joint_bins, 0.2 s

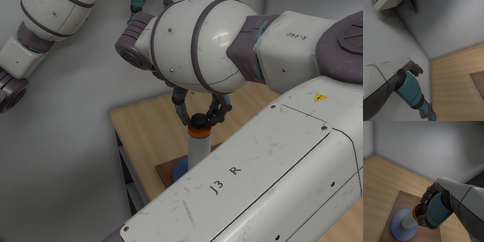R joints 134 14 -108 108 73 -95 128, 667 82 222, 0 -1 -100, 82 -58 0, 40, tips 20 27 153, 31 86 154, 6 88 154. L joints 79 42 -17 106 46 -105 24, 762 348 341, 0 0 -100, -100 0 0, 119, tips 21 13 152, 30 -130 154, 6 -130 154. Torso joints 455. Camera 192 -350 767, 52 54 -66, 71 -70 -2

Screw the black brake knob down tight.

130 148 126 146 101 174 61 101 128 128 128 127 128 128 128 127 128 128 128 128 127 128 128 127 255 128 128 128 128 128 128 128 128 128 127
